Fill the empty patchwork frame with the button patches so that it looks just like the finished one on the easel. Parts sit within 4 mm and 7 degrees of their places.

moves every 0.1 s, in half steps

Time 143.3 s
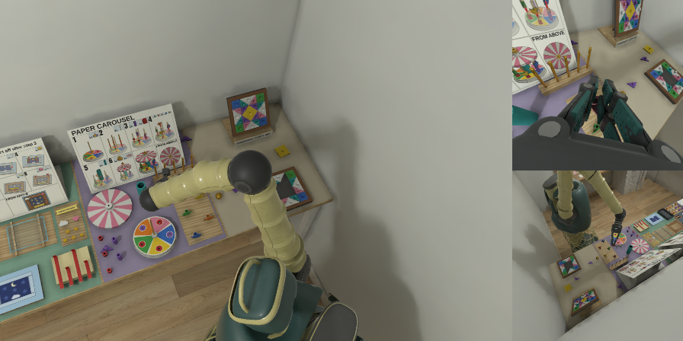C559 R465865455532567567590500456010e521736392

R612508526501528497500
R610508527502528499500e536490511
R610512527500526500500e534492510
R610514527499526498500
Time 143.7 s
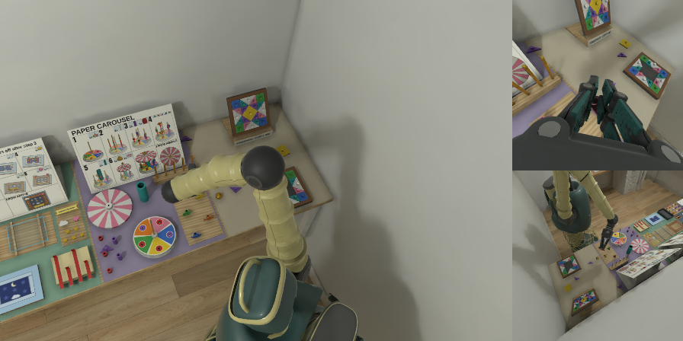C559 R486867460544566561581500442010e529734395

R609516528501524497500
R607518529502524499500
R604518528502524499500
R604518528501522497500e522500523
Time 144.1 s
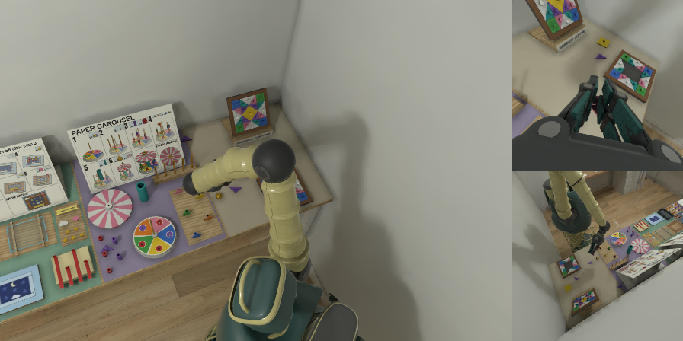C559 R512871467555566551568500427010e536733400

R604520532501522497500e520502524
R605520534502522499500e524504531
R607522538500520500500e524506537
R607522540499518498500e516508534
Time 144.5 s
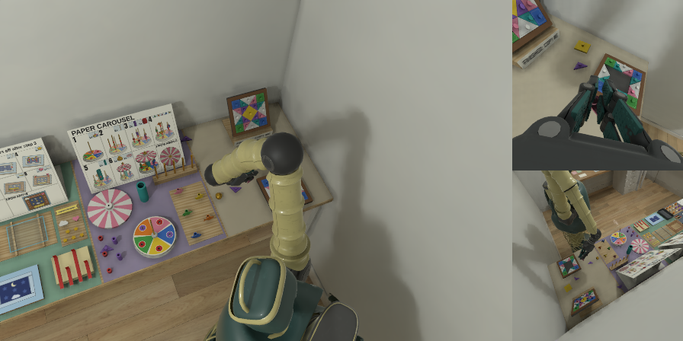C559 R535876474562566542556500417010e542734407

R605522539501520497500e474510510
R603522540501520497500e424514490
R598524538501520497500e404522495
R596526539502520499500e439528529
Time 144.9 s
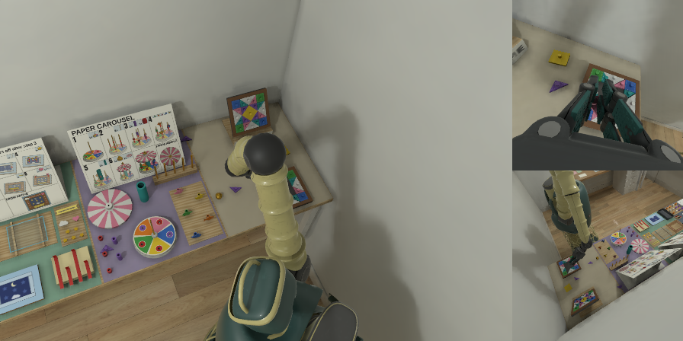C559 R557882483569565532543499410010e531737408

R590534539502520499500
R578540534502520499500
R555548523502516499500
R535550512502514499500
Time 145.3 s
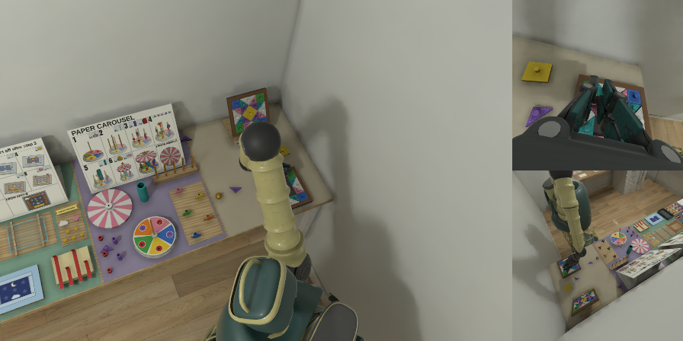C559 R572891489573565523530500405010e528744422

R518542505
R508530503500504500500
R502516499
hold
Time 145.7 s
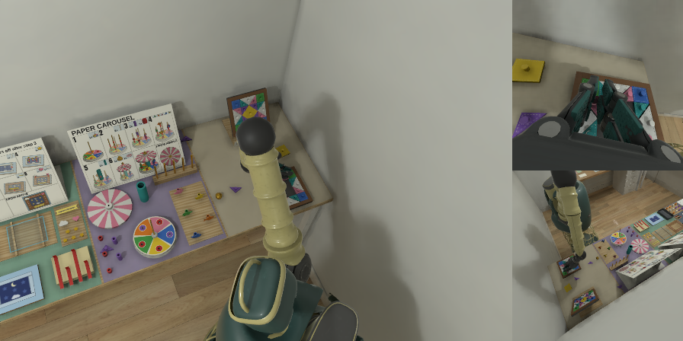C559 R574897489574565521527500404010e525749430

hold
hold
R500500500
R501504497
R501508497500498500500e483508501
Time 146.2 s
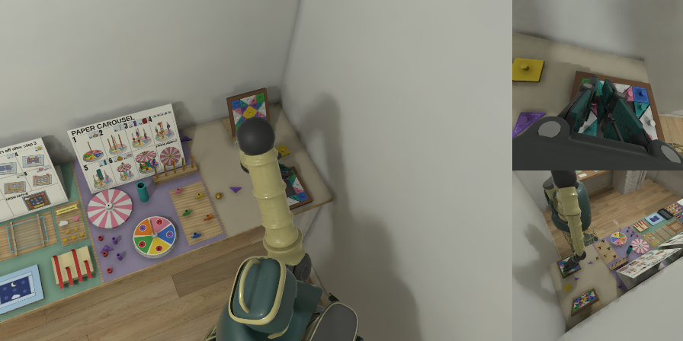C559 R574898489573565521527500404010e525749431

R502510499e482510504
R501510502e491510509
R502510504e496508511
R503506505e498508510
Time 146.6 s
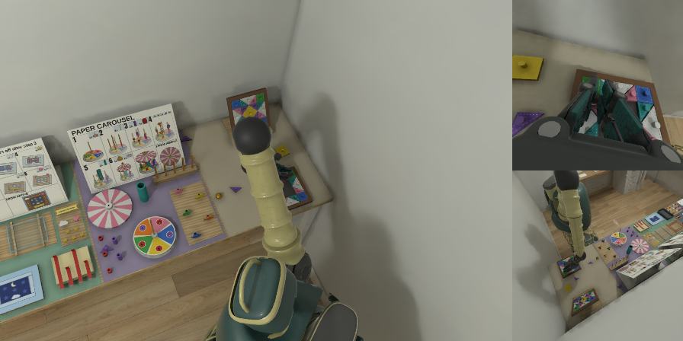C559 R574900490573565521528500404010e522751432

R502504504e499504507
R500502500500500500514e499504503
R500502500502500499509e496504502
Re498502501
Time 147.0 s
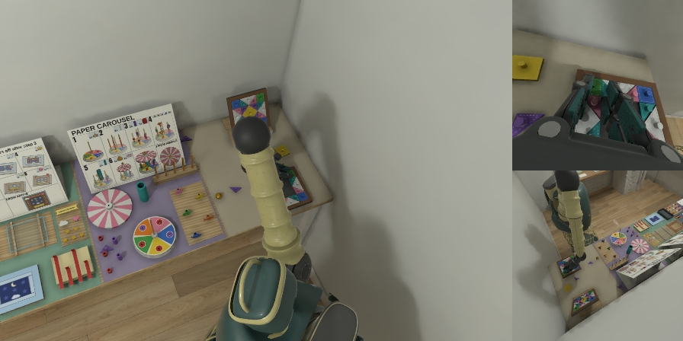C559 R574901490574564521528500404025e522752433

R499498498500500500500
hold
R500500500
hold
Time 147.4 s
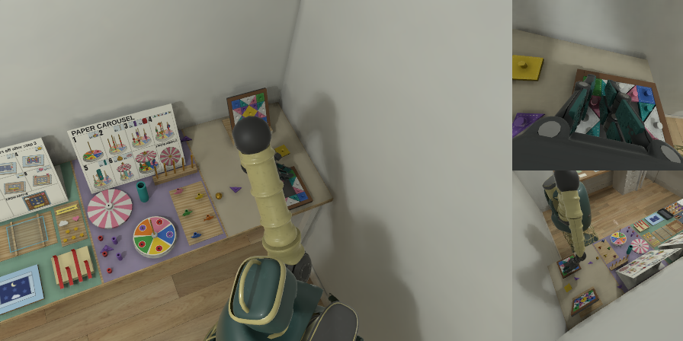C559 R574900490573564521528500404020e523752433

hold
hold
R499482498
R496464497500500500505
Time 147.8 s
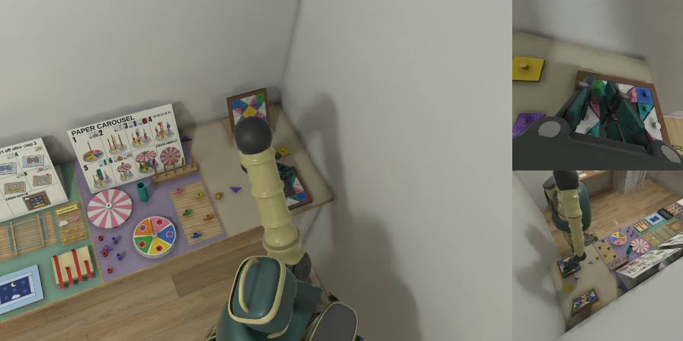C559 R574898490574564521528500404020e524751432

R484448490500498500500
R465438483500496500500e518458436
R436444482500494500500e506464433
R412456482500494500500e495476443
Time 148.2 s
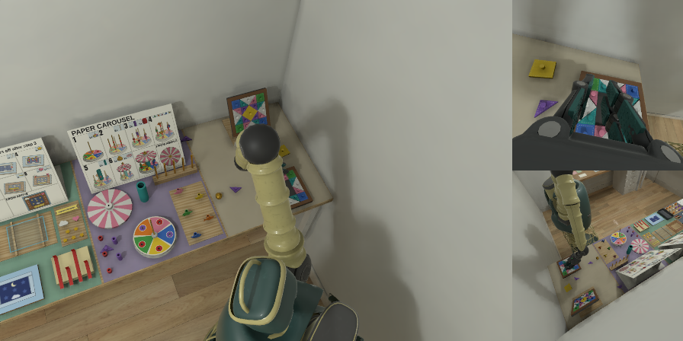C559 R564886487572565524532500405025e527743420

R400472486500494500500
R396484490500494500500
R390490493498494501500
R389492495498494501500e467508487
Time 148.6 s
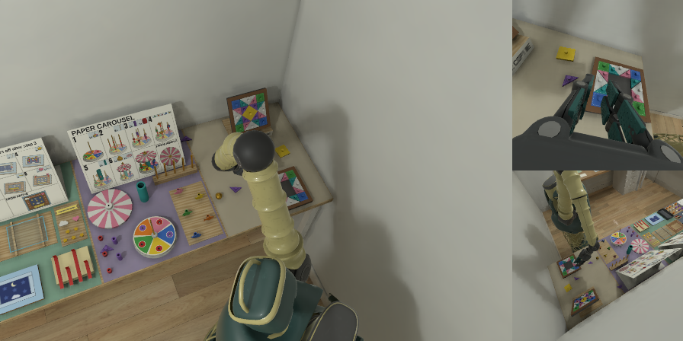C559 R541882485571565527536500407025e523741412

R388496498e457512489
R387498496500496500500
R387500496500492500500
R388500493499490503500
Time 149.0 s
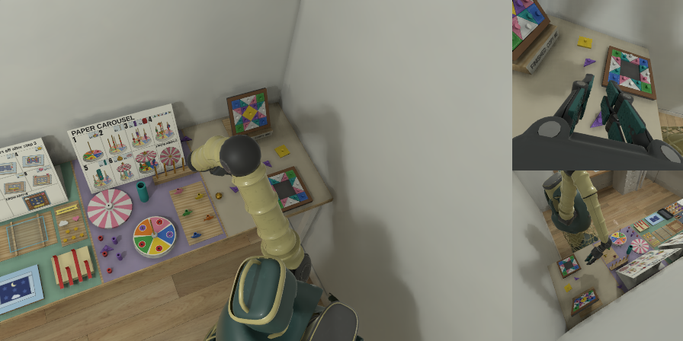C559 R516882484570565531541500409025e514744410

R390494488499488503500e464512484
R391490485498486501500e462510476
R391490481500482500500
R391490481501478502500
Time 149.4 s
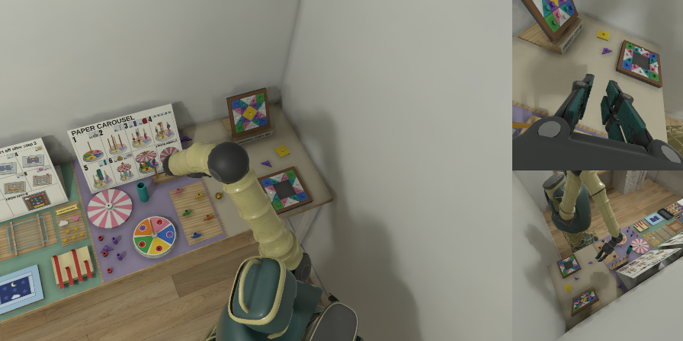C559 R493879480565565539551500414025e506746405

R391488476499476503500
R391484472499474503500e476504467
R393484467499470503500e477502462
R394482464498466501500e485500463
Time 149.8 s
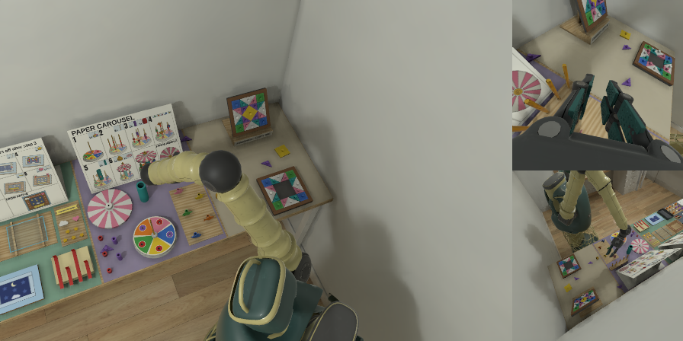C559 R472876475557566549566500424025e501747398

R401480459498466501500e491496462
R402480453499464503500e495494461
R403480451499462503500e498492463
R406478452498462501500e502492466
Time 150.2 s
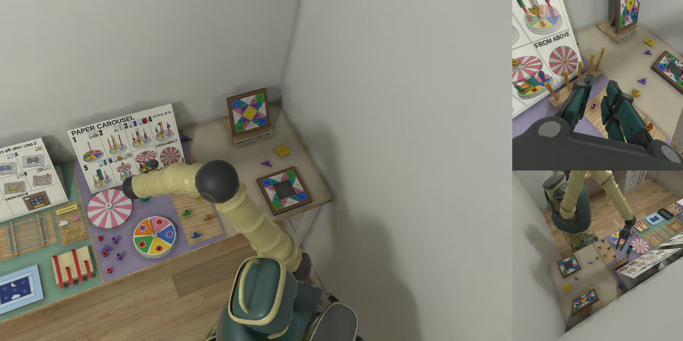C559 R448871464539567563585500448025e499746390

R407478449496460502500e503492470
R407478445496460502500e505492473
R408484442497462504500e500496478
R407492440496462502500e496500482
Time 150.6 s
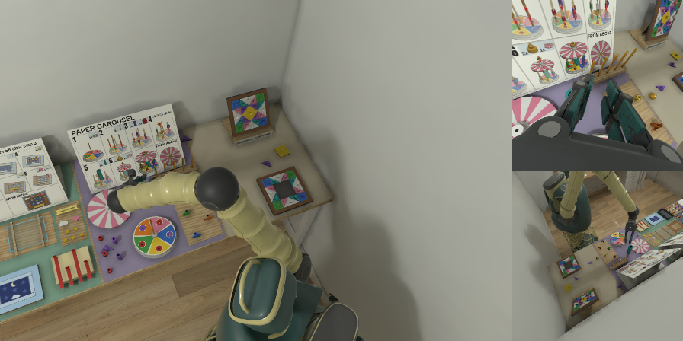C559 R427867452519568570597500474025e499745384

R407496436495462503500e493502486
R411500429495464503500e492504488
R416504425494466501500e490506489
R420510421494466501500e486508489
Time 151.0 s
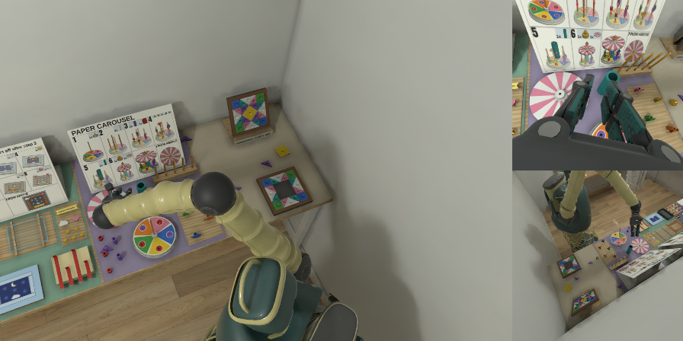C559 R408867436500571570600499500025e497746380

R425518416492470502500e482510500
R432526413491472500500e480516532
R439534414491472500500e478520533
R447542417491472500500e474520510
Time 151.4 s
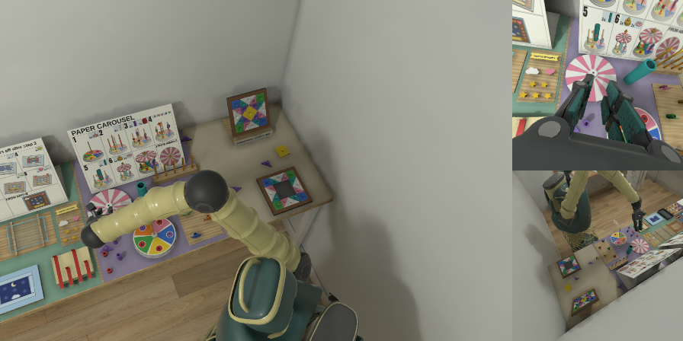C559 R394873417486575564598499521025e492749383

R465552421493474499500e473518495
R483562431493476499500e473518491
R496566449493482499500e475516490
R504562467493486499500e477520511
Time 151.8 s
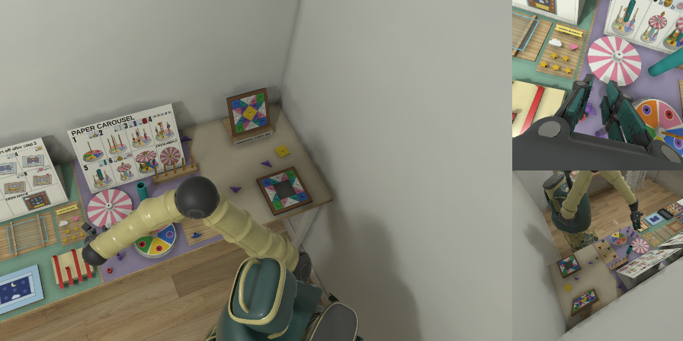C559 R390886404478578558593499536025e486754381

R505556482e477524535
R504548494498496501500e477524526
R501538497
R501528497
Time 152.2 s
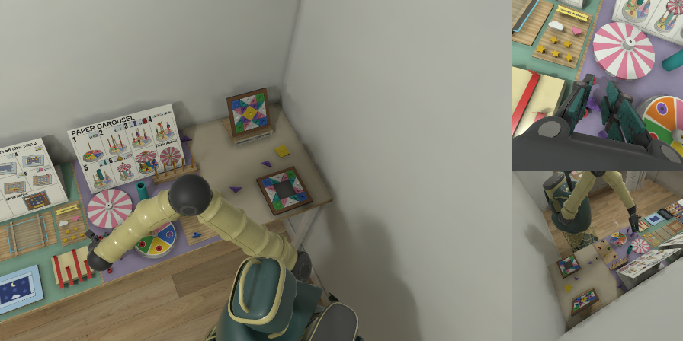C559 R391896402476579557592500539025e481758385

hold
R500504500
R500500500
hold
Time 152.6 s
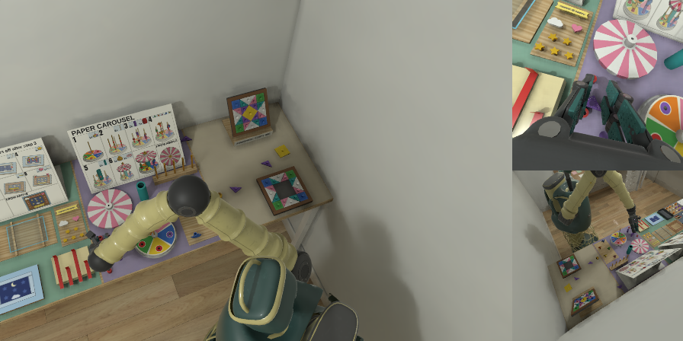C559 R391897402476579557592500539025e480759385

hold
R499506498
R501514497
R501520497
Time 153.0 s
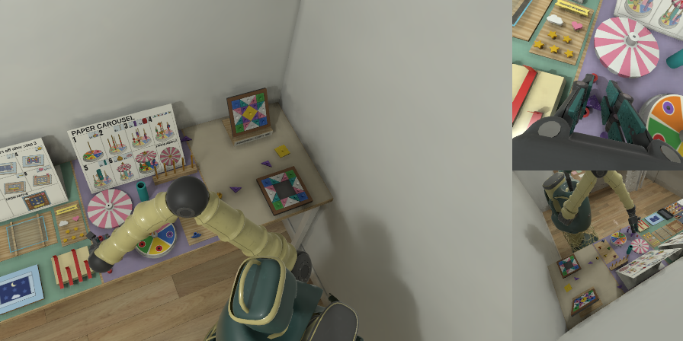C559 R391899402476579557592500539025e479760384

R502522499
R502518499e489512505
R500512500e492510520
R500508500e495510527
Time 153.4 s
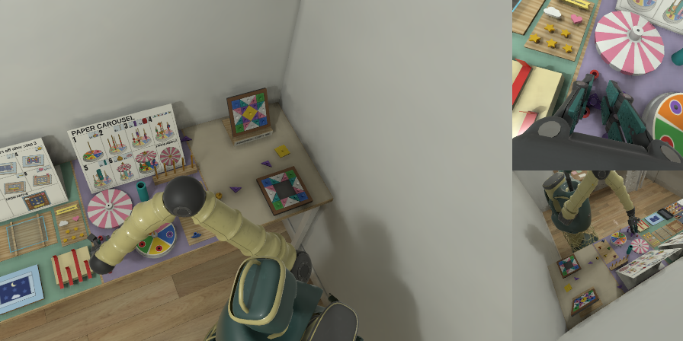C559 R391903402476579557592500539025e477762386

R500504500e497508526
Re499506516
hold
hold
R500500500500500500476
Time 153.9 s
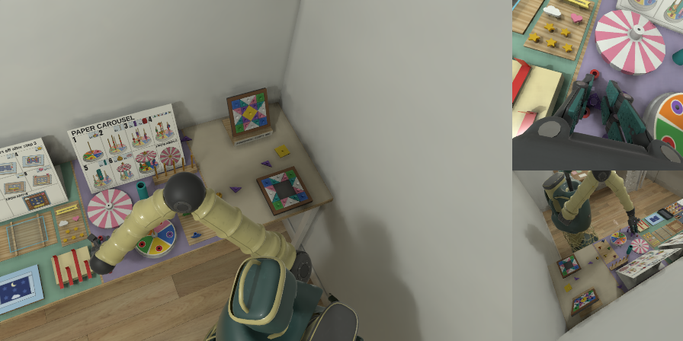C559 R391903402476579557592500539025e477763389

hold
hold
hold
hold
hold
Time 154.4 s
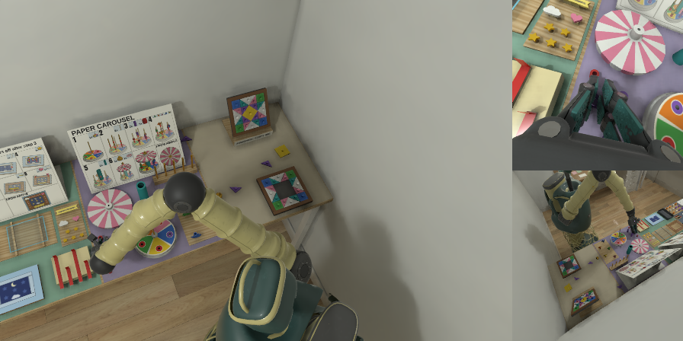C559 R391903402476579557592500539011e477763389

hold
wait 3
R500484500
R500468500
R504450505500508500500
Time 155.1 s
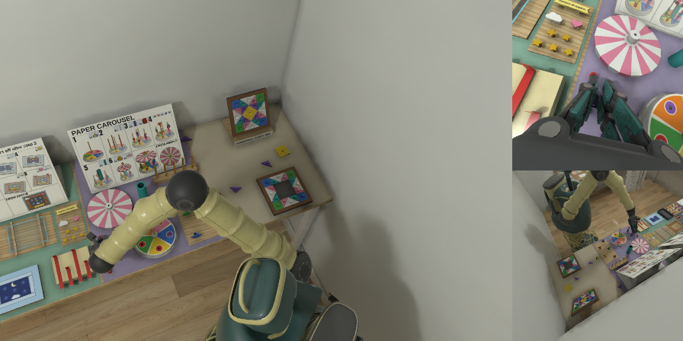C559 R391899402476579557592500538011e479762390

R511440515500516500500
R530442535500526500500
R552454557500534500500e535474519
R559472569500538500500e531480518
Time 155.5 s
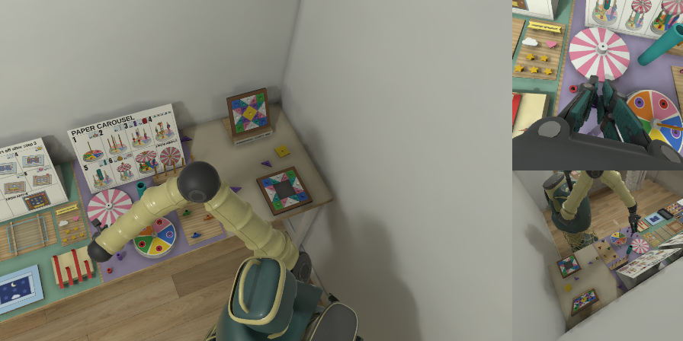C559 R399887411488579560598501519011e487756394

R562488570501538497500e522490523
R564498574501540497500e517496525
R562498575500540500500e516496528
R563498572502538499500e516496528
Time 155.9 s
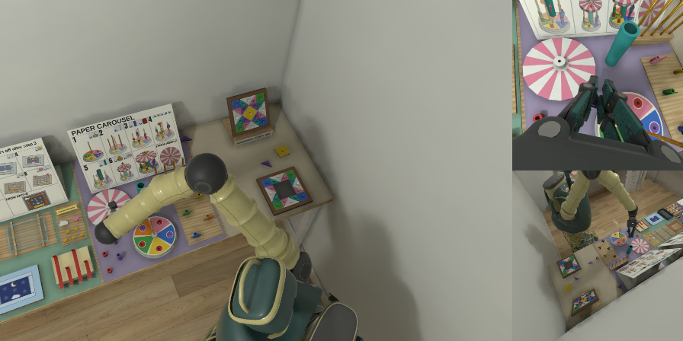C559 R413886427506579561599500489011e491754400

R566498568502538499500e516498530
R567500566502538499500e518498529
R566502564499538498500e517500532
R568502563499538498500e518500533
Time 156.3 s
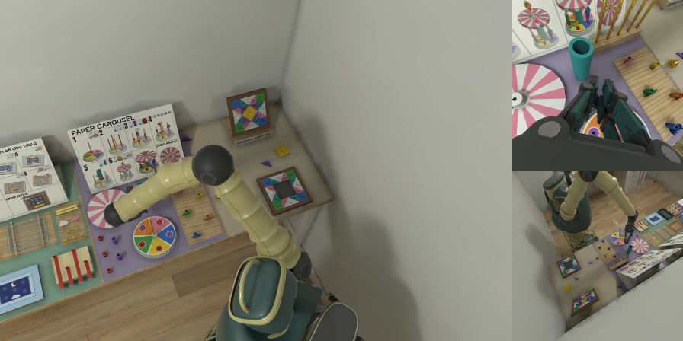C559 R427887441523579556592500462011e496753407

R570500564500538500500e523498534
R575500560502538499500e524498533
R577500559502538499500e525500534
R579502558500538500500e528500535
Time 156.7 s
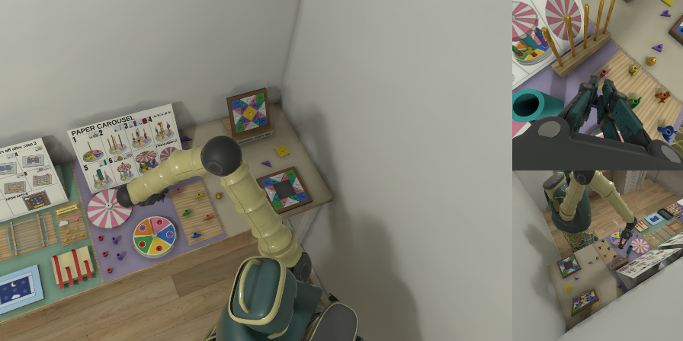C559 R444887455538579548578500437011e502753414

R579502555500538500500e531500536
R584500551499538498500e532498536
R588498549499538498500
R593498547502538499500
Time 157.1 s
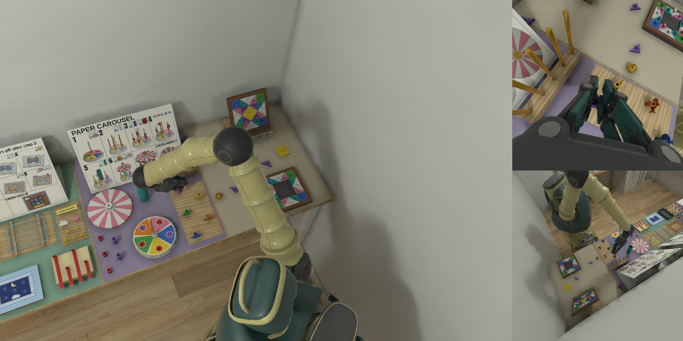C559 R463887466550579534556500417011e510752423

R599498546502536499500
R601498540500536500500e553492528
R603498535499534498500
R604498528501532497500
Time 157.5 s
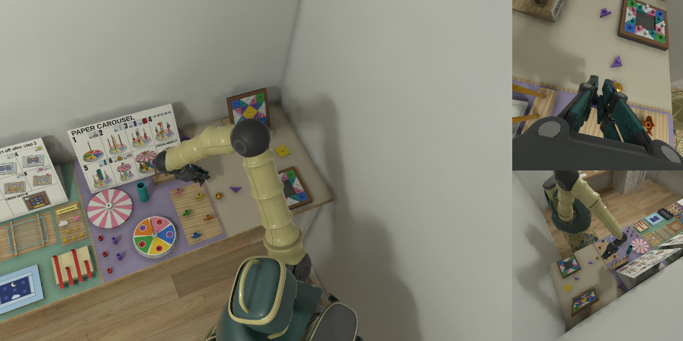C559 R485887475558579520533500405011e522750430

R606500523502532499500
R608498517500530500500e561488515
R609496515499528498500
R606494509501526497500
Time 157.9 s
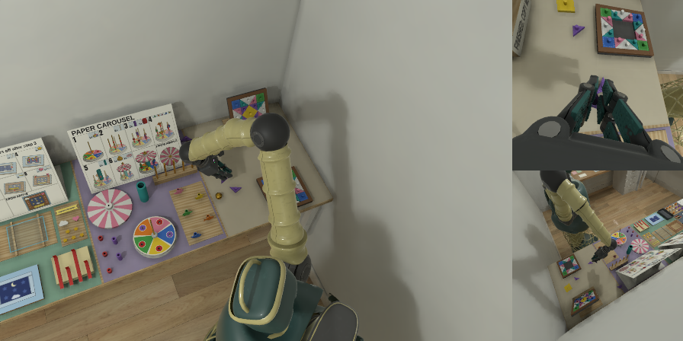C559 R509887478561579506510500401011e536748434

R606496505502524499500
R607498502500522500500e564486499
R608498499499520498500
R609498492499520498500
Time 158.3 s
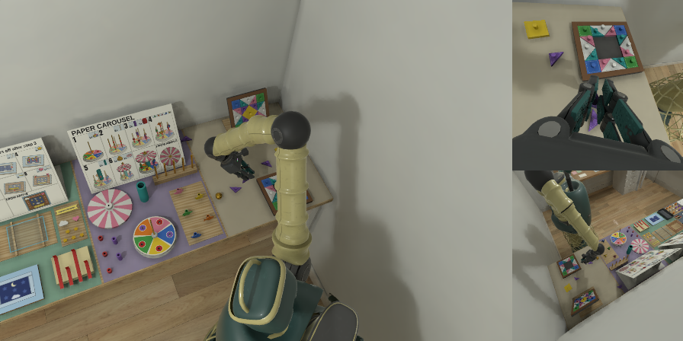C559 R533886479561579496494499400011e551745434

R609500488502518499500
R613500486502516499500e532480469
R612498484499514498500e482474449
R607496482499512498500e447474439
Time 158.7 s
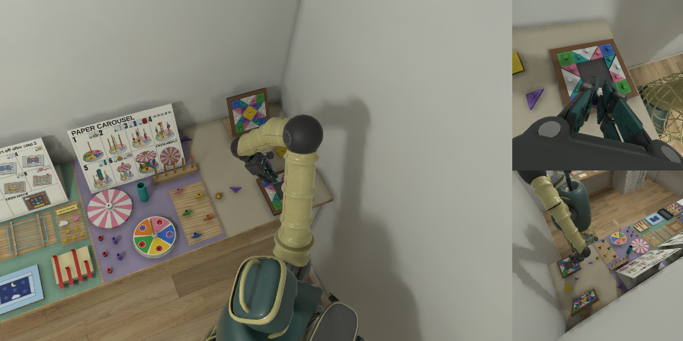C559 R558887476560579488481499402010e558741428

R604498481501512497500e455480453
R604506481502510499500e467490473
R601516483502508499500e470500492
R575528486501506497500e479510517
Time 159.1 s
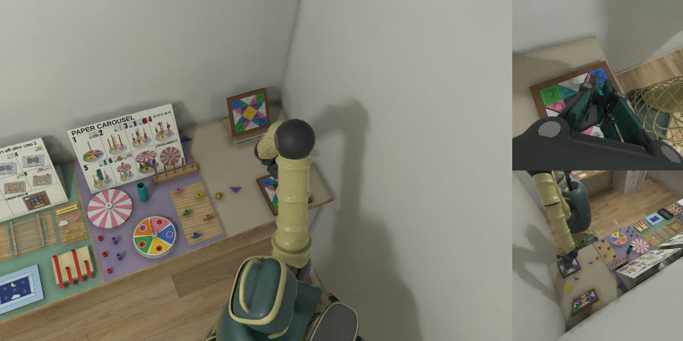C559 R580889472559579483473500404010e552738422

R547538491499504498500e485518534
R523536498e485518534
R506524499
R499512498
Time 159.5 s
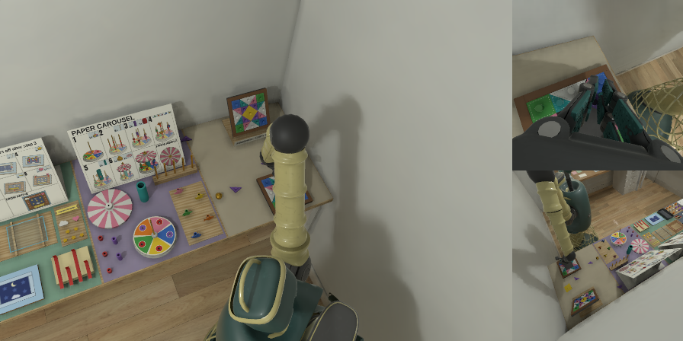C559 R584896471559579482472499404011e549742429

hold
hold
hold
hold
R498502501
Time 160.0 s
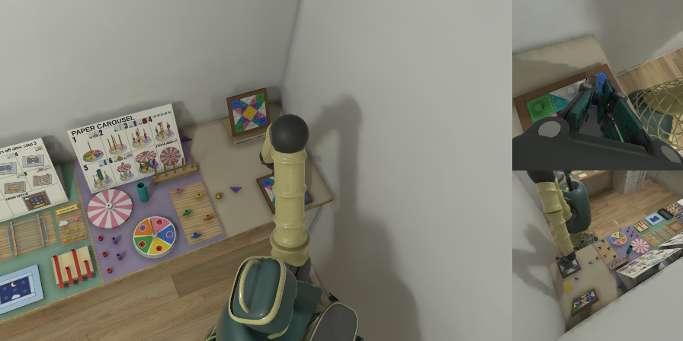C559 R584897471559579482472499404011e549742429

R496508502
R496510502
R498508501
R499506498
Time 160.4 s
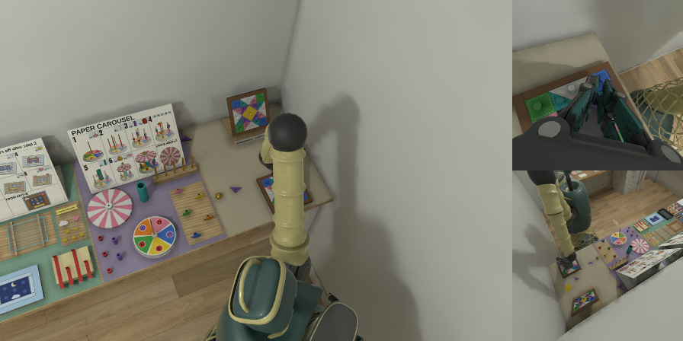C559 R584899471559579482472499404011e548744431

R499506498
R501506497
R505506496
R503506496
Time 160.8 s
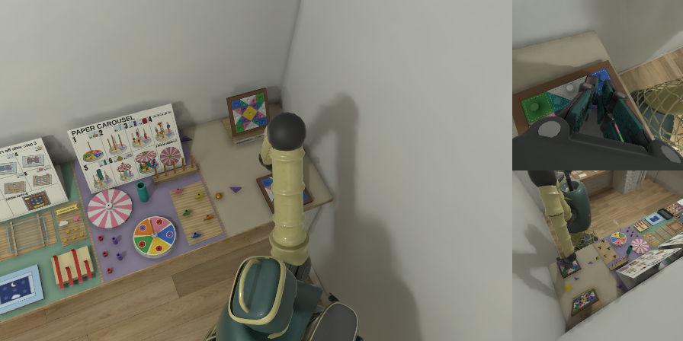C559 R584900471559579482472499404011e547744433

R502504499502500499515
R500500500502500499508
hold
hold
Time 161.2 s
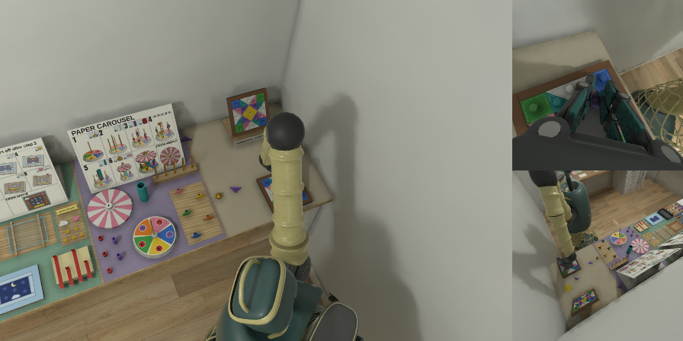C559 R584901471559579483472500404019e547745433

hold
hold
R499484498500498500500
R496466502500494500506
R487454515500478500500
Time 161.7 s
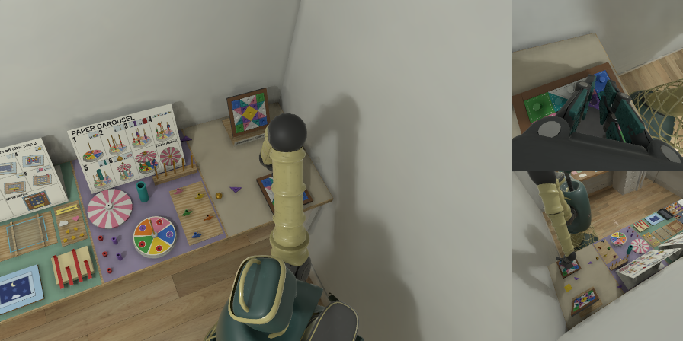C559 R584897471559579484474500403022e548742429

R477454531500462500500e471478443
R465468548500450500500e437488448
R457482558500442500500e443496465
R459492562500440500500e438502472
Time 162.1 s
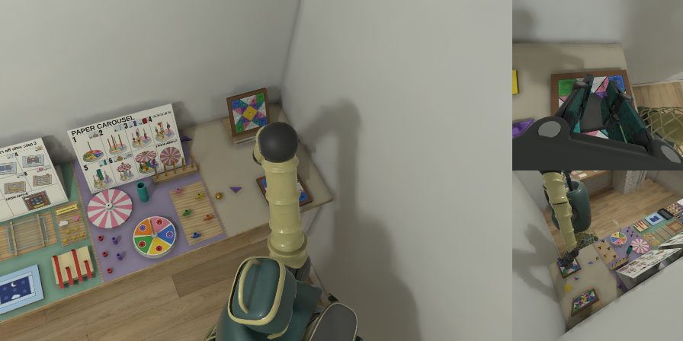C559 R577890481561579506509500400025e540739419

R464498559500438500500e425508474
R459498557500438500500e435508475
R458498556500440500500
R459500557503438501500
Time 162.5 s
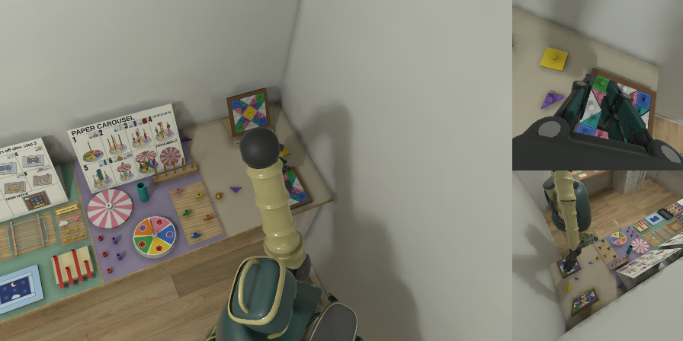C559 R568889494553579531552499415025e527741415

R458504556503440501500e424522485
R464504541501454502500e417532489
R477508526499468503500e463518502
R483508524500476500500e538492520
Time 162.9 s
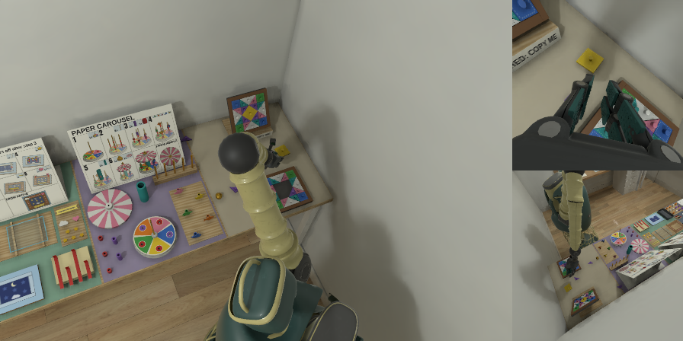C559 R561891503538579548578499438025e514745413

R483506524500476500500e588476531
R482508526501476502500e608476537
R479520526501470502500e620486552
R481532525500466500500e628498565
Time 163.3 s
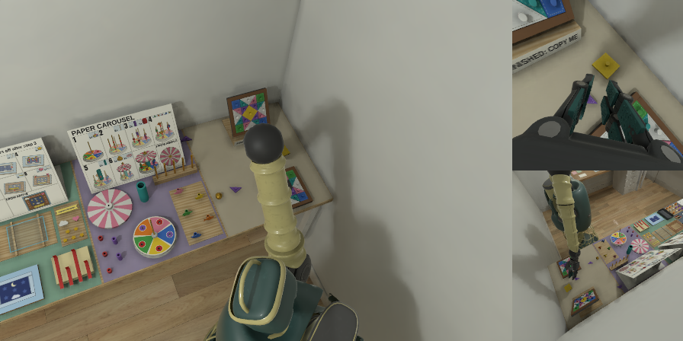C559 R558893508530579553587499451025e533742421

R486534518500474500500e611506560
R494526507501486502500e576510544
R497514499e542506524
Re518502509
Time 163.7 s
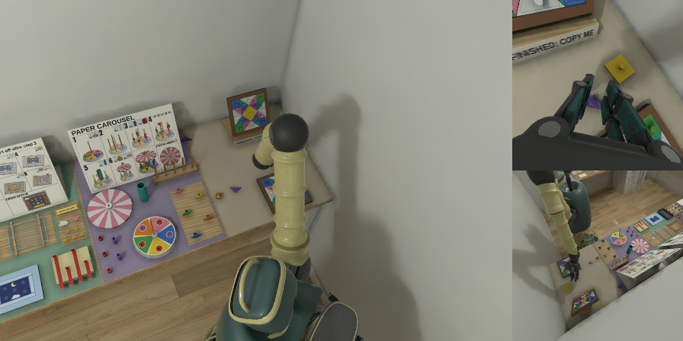C559 R555899511521579557594500466025e549743431

hold
hold
R499506498
R497514499
